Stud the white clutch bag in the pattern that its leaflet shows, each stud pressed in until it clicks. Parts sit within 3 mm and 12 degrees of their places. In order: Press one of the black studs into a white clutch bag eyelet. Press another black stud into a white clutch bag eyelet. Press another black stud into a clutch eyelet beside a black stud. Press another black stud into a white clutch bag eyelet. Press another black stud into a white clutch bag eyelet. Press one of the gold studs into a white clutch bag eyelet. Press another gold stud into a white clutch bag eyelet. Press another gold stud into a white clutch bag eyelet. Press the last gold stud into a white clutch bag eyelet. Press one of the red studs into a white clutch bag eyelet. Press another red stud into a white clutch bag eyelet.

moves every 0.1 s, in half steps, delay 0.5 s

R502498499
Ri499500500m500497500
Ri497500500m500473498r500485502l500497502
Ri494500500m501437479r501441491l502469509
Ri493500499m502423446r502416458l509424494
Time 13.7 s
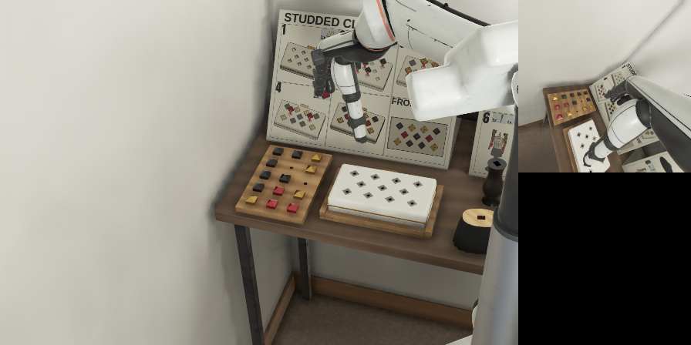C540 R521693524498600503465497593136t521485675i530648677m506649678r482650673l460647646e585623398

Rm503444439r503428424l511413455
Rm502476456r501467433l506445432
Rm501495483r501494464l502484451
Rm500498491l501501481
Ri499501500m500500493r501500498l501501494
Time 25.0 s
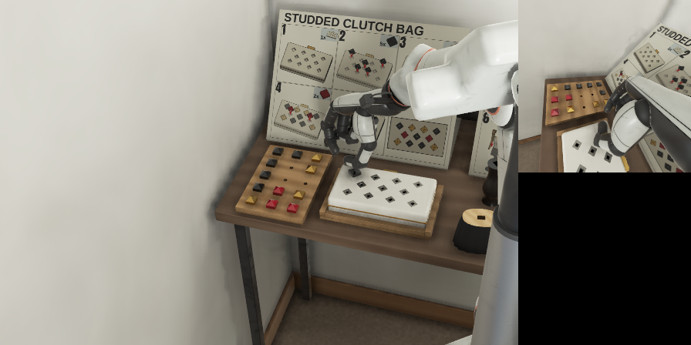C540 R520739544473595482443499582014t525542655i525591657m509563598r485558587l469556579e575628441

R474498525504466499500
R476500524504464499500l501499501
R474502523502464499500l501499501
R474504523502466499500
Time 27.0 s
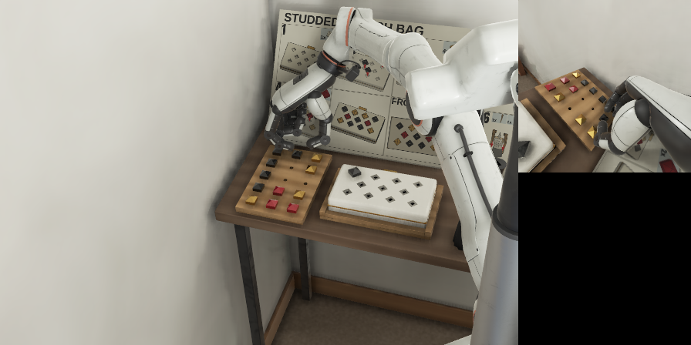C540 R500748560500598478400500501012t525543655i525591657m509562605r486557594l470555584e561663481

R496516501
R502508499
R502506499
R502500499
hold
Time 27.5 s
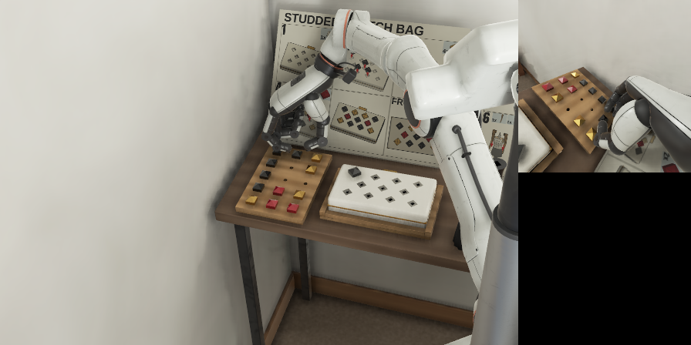C540 R498750560500598478400500501012t525543655i525591657m509562605r486557594l470555584e560665482

Rt499502500i500497500
Rt500505500i501495500
hold
Ri501495500
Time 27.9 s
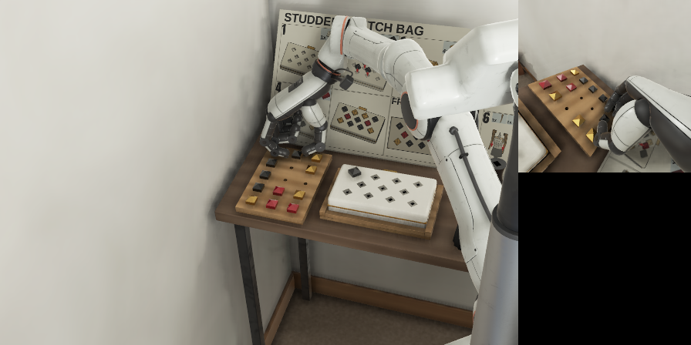C540 R497753560500598478400500501012t525543655i525590657m509562605r486557594l470555584e560666483

Rt500502500i500495500
Rt500498500i500499500
Rt500500498i500498498m500500499r500500499l500500499
Rt500503498i500497498m500500495r500500496l500500497
Rt500507497i501493497l501500496
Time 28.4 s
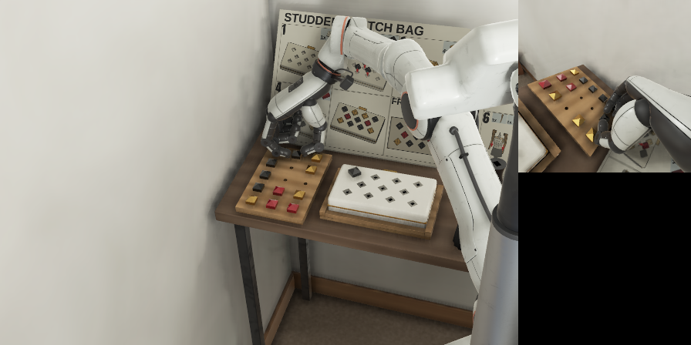C540 R497753560500598478400500501006t525547655i525587657m509562605r486557594l470555584e560666483

Ri501494498m500500495r500500496l501501496
Rt501506498m500500496r500500496l501501496
Rm500500496r500501496
Rm500500496r500501496l500501497
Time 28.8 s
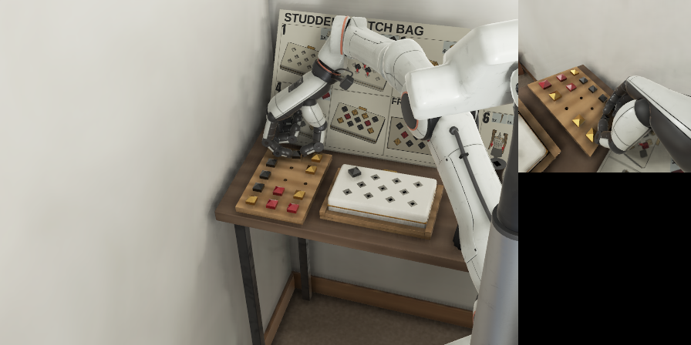C540 R497753560500598478400500501005t525546655i526584656m509562605r486557594l470555584e560666483

R502494499m500500496r500501496l500501497
R503488498m500500496r500501496l500501497
R503480498500504500500m500500496r500501496l500501497
R503472495500512500500m500501496r500501497l500501497
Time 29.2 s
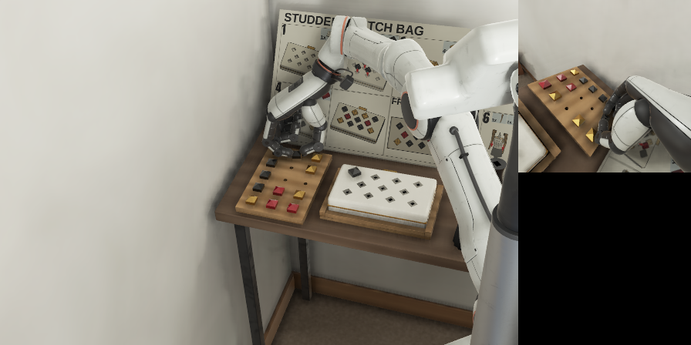C540 R497753560500598478400500501004t524547654i526583656m509562598r486557588l470556579e560666483

R507456489500522500500
R515444480500530500500m500501498r500502498l500501499
R529448465500534500500
R540460451500534500500
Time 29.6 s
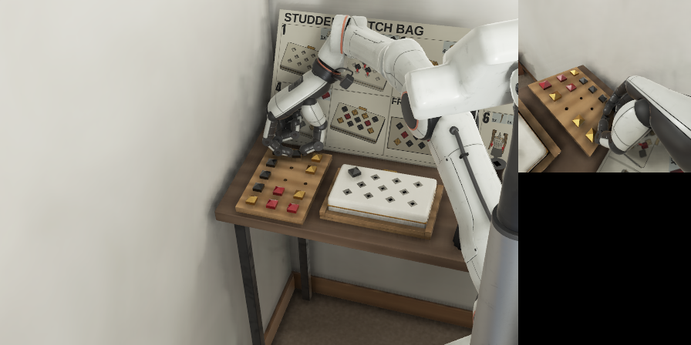C540 R498752560500598478400500501004t524547654i526583656m509562593r486558583l470558575e560664482

R549474436502534499500
R553486431502534499500
R551496429500534500500
R550498431499532498500
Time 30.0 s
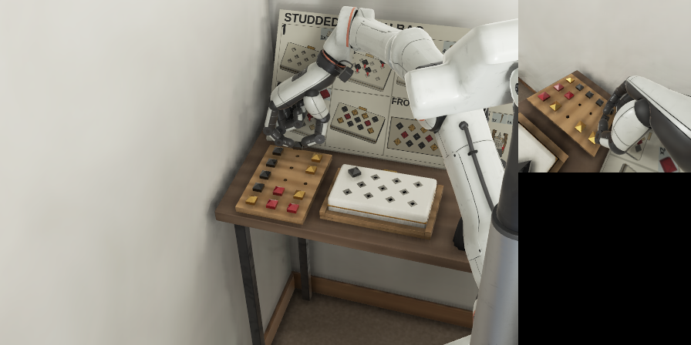C540 R499742558496597478402500519005t524547654i526583656m509564589r486560580l469559572e564650472

R551498429499532498500
R553498428499534498500
R553498428499534498500
R550498431499532498500
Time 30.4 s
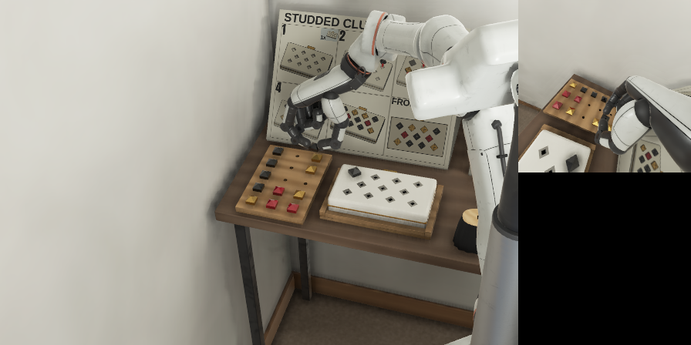C540 R508738548491598481409500541005t524547654i526583656m509564589r486560580l469559572e569637457

R545500437499532498500
R539504446499532498500
R530506461499526498500
R519506475498520497500
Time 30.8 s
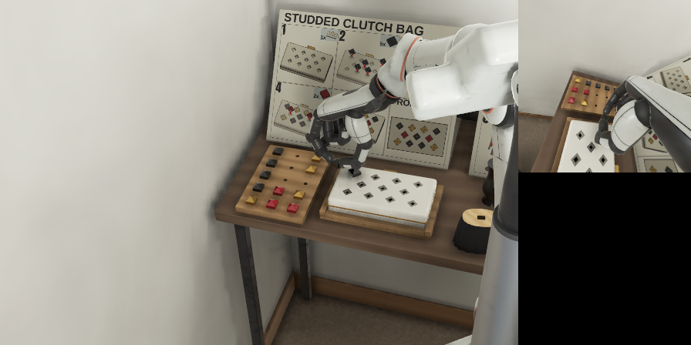C540 R520738533485598484425499566005t525547654i526583656m509564589r486560580l469559572e576625431

R507508489
R502508496499502498500
R500508500
R501504502
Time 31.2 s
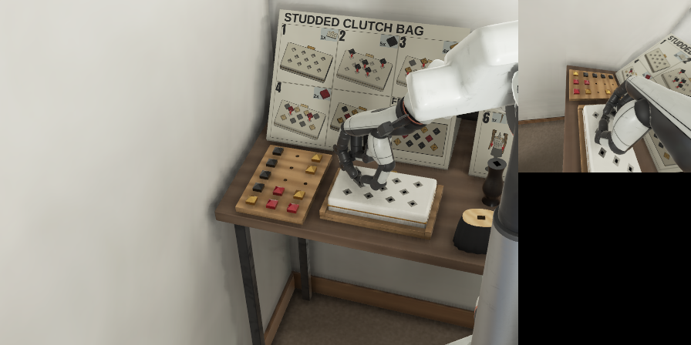C540 R530739521481597489444499583005t525547654i526583656m509564589r486560580l469559572e579622413

hold
hold
hold
R502500499500498500500
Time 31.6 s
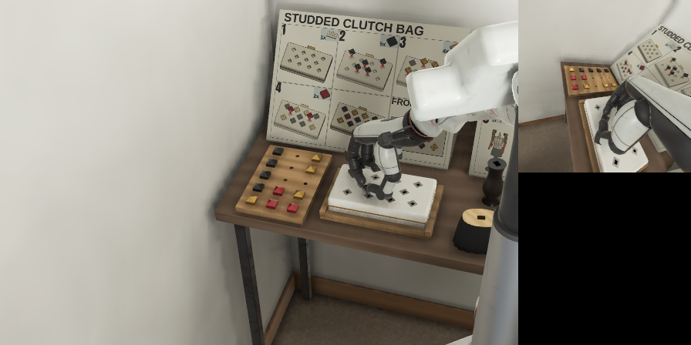C540 R532740519481598489450500587005t525547654i526583656m509564589r486560580l469559572e579622412

R502502499
R503506500500498500500
R500508500
R500510500
R502510499
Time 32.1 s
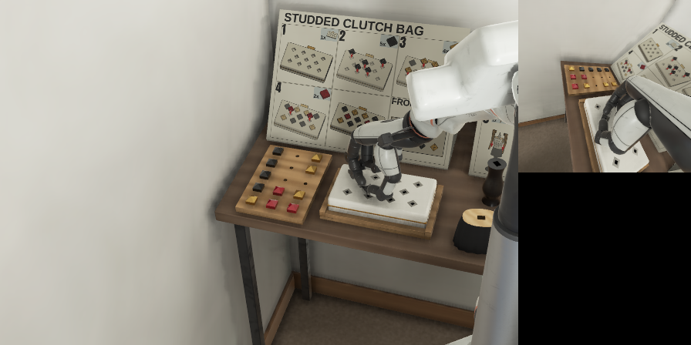C540 R532741519481598489450500586005t525547654i526583656m509564589r486560580l469559572e579622412

R502510499
R502510499
R502510499
R500500500
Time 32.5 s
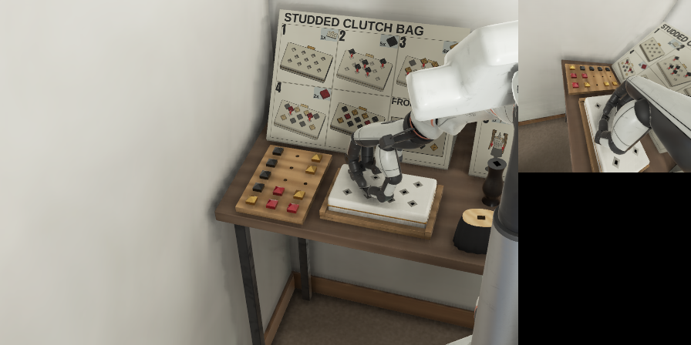C540 R532742520481598489449500586005t525547654i526583656m509564589r486560580l469559572e579622414

hold
hold
R502498499
hold
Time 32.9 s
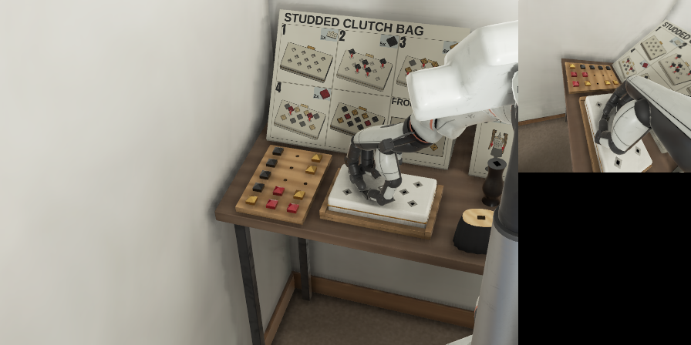C540 R532744520481598489449500586005t525547654i526583656m509564589r486560580l469559572e579622415

hold
Ri501496498r499501499
Rt500503499i500498499
R500496497t500499500i499500500r500499500
Ri500501500r501499500
R500494497t500497500i500502500
R500484500t500497500i500503500
R494476502498498501500t500496500i499504500m500500501r500500501l500500501
R470480511500496503500i499505500m500499507r499499502l500499502
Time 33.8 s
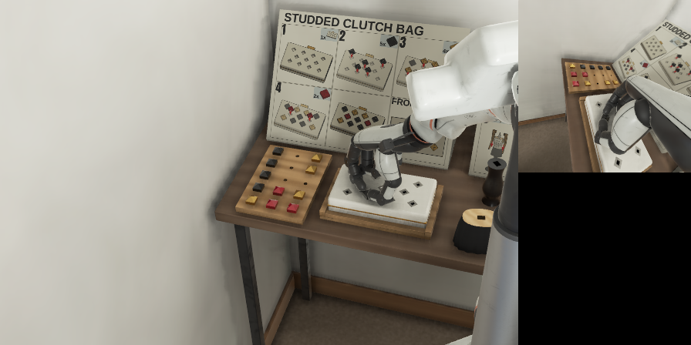C540 R532744520481598489449500586005t525547655i526583656m509564589r486561579l469559572e579622414

R445490520498494504500m500497510r499498509l501497507
R421496529497494505500i500503500m500498511r499498507l501498505
R411498532497494505500m499500509l501498508
R409498533497494505500t500501500m499501506r500500503l501499506
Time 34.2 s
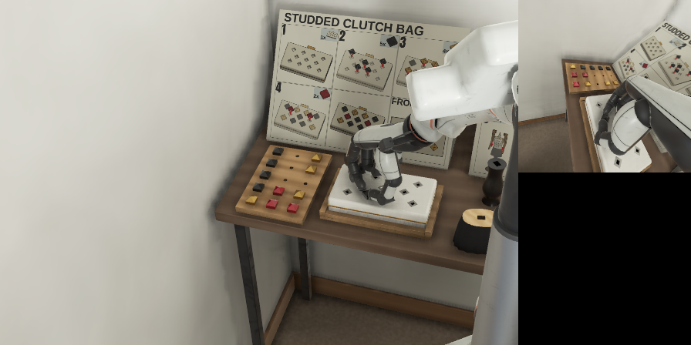C540 R532743519481598489449500586008t525545655i525585656m509564589r487560580l469559572e579622413

R411498532498494507500r500500503
R409498530499494506500m500500502r500500503
R408500531499494506500r500500503l500500501
R406504533499496508500r500500503
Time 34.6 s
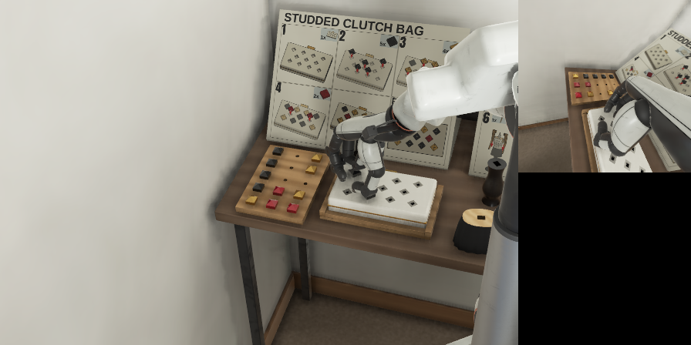C540 R518740524479597485445501583012t525542655i525590656m509561600r486558588l469557578e576623422

R411510532499496508500
R428518525499494508500
R445524517499494508500
R467524510
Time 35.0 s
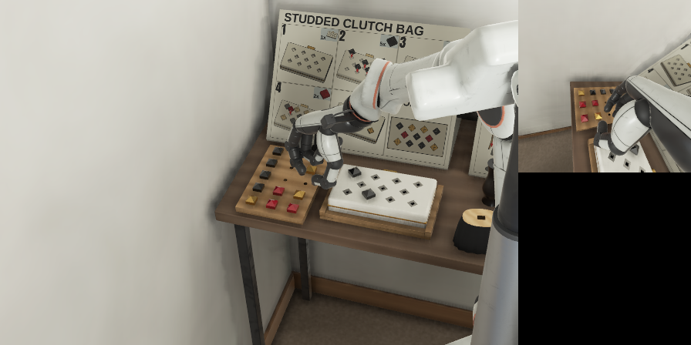C540 R499740530478596482440502580012t525543655i525591656m509561605r486558591l470556584e569626435

R485522504501498504500
R498514501
R503510500
R502502499
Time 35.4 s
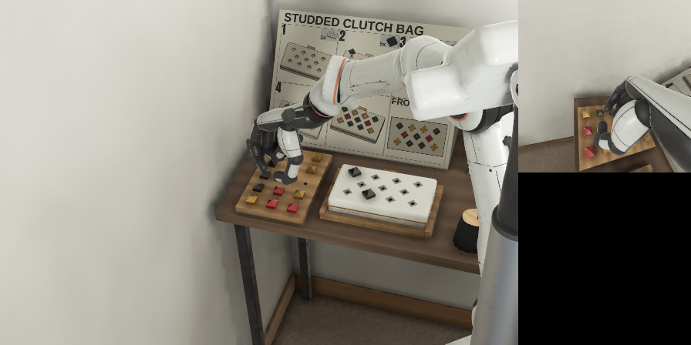C540 R481743536475594478437501577012t525543655i525591656m509561605r486558593l470556584e562632446

R502500499
hold
hold
R495510507
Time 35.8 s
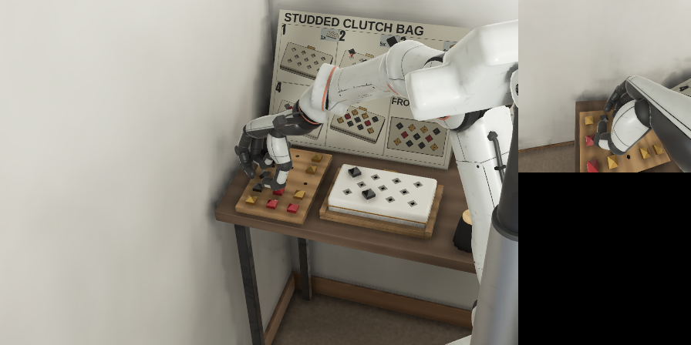C540 R477747537474594477435501576012t525543655i525591656m509561605r486558594l470556584e560634448

R489522511
R491524507498502501500
R498514501
R502506499
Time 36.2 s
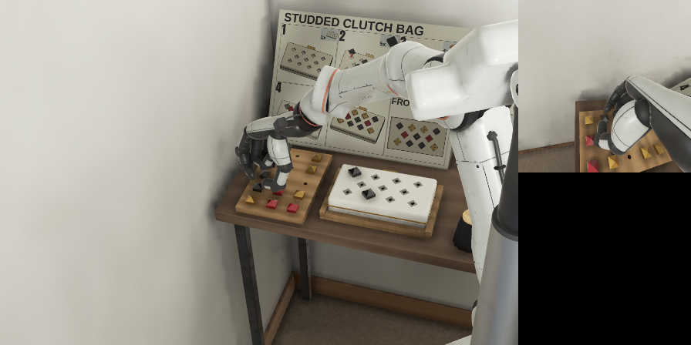C540 R477748537474594478435500576012t525543655i525591656m509561605r486558594l470556584e560634449

hold
R502500499
hold
Rt499505500i500495500
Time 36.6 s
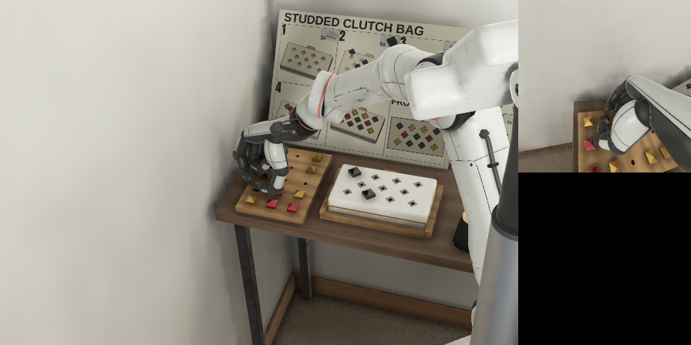C540 R475752539473593477436500577012t525543655i525591656m509561605r486558594l470556584e558636452

hold
Rt500504500i500495500
Rt500502500i500495500
Rt500497500i500495500
Ri500498500
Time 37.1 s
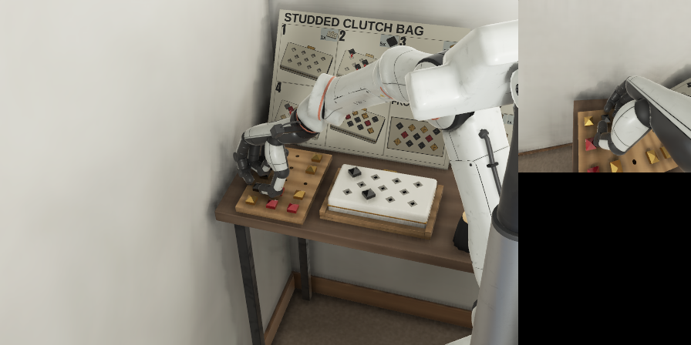C540 R475753539473594477436500577012t525543655i525591656m509561605r486558594l470556584e558636452

Rt500501499i500498499
Rt501506498i501496498m500500496r500500497l501501497
Rt501508498i501494497m500500495r500500496l501501496
Rt500501500i500499500m500500501r500500501l500500501
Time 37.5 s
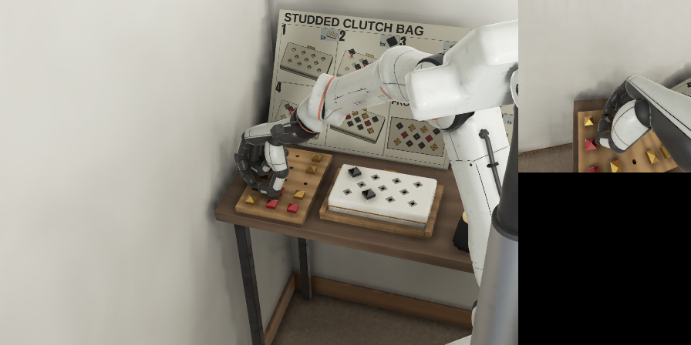C540 R475753539473594477436500577005t524547655i525586657m509561605r486558594l470556584e558636452

R502494499t500503499i500497499m500500502r500500501l500499501
R502490499t500505498i501495498m500501498r500501497l500500498
R501484502t500506498i501494497m500500495r500500496l501501496
R501478502500502500500r500500496
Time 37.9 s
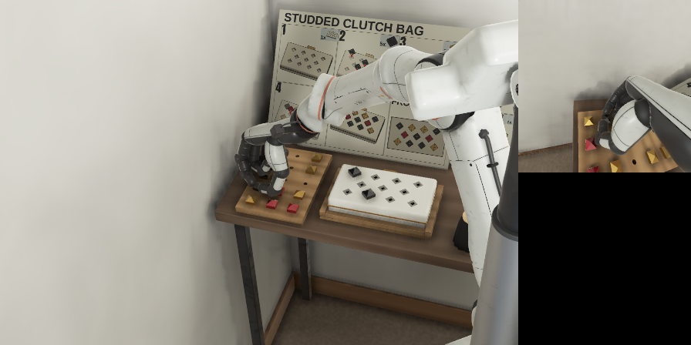C540 R475753539473594477436500577005t524547654i526584657m509561603r486558592l470556583e558636452

R509466498500506500500t500503499i501496498m500500496r500501496l501501497
R518452494500508500500i501497499m500500496r500501496l500501497
R540446489500510500500m500500496r500501496l500501497
R566454481500512500500t500504498i500496498m500501497r500501497l500501498
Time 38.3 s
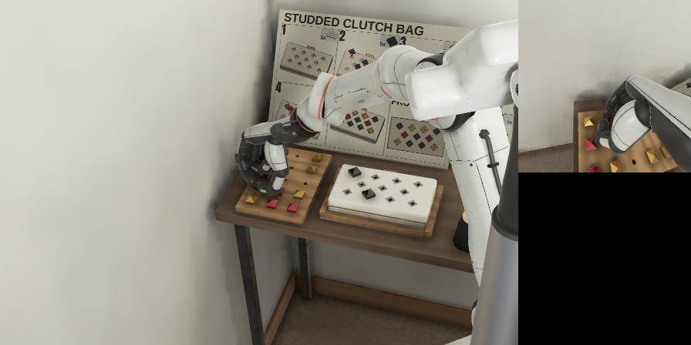C540 R475752539473594477436500577003t525547654i525583657m509561603r486558591l470556583e559636452

R588466477500512500500m500501497r500501497l500501498
R596484476499512498500t500505498i501495498m500501497r500501497l500501497
R597496478499512498500t500506498m500501497r499501497
R597500478499510498500i501494497m500501497
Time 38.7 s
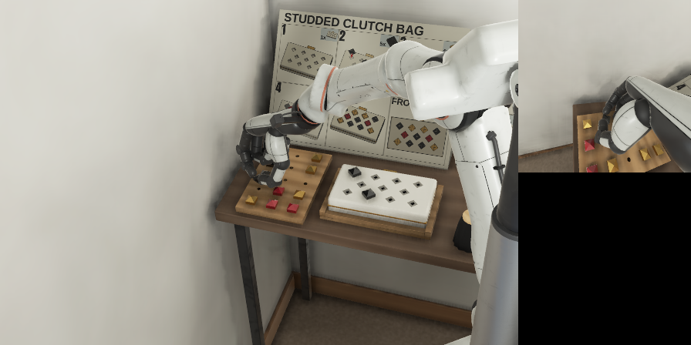C540 R478744539472594479440500580003t525547655i526583657m509562596r486559585l470557577e562632445

R597498475499510498500t500506497r499502498l500500499
R600500472499510498500t500507497i501493497
R600502472499510498500
R602504474498510497500
